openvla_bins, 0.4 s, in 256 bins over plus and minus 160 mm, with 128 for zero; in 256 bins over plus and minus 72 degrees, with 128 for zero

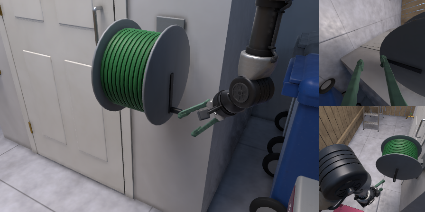R 93 54 793, -44 35 83, -60 -80 2, 53. Camera 1253, 2 -88 -47

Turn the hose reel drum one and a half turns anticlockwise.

139 116 168 112 118 193 141
